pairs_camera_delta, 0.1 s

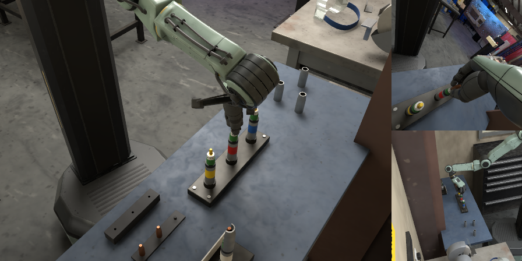R 92 -15 888, 7 69 72, 0 -72 69, 6, tips 20 43 149, 31 69 150, 8 68 150, -13 49 80. Base. Camera 767, 0 -71 -70

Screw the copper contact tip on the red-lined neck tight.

position x=+0 y=+0 z=+0 rotation rx=-0.2 ry=-0.4 rz=+0.2 grip=-6 thumb thumb_x=+0 thumb_y=+0 thumb_z=-1 index index_x=+0 index_y=-5 index_z=+0 middle middle_x=+0 middle_y=-6 middle_z=+0 ring ring_x=+0 ring_y=+0 ring_z=+0
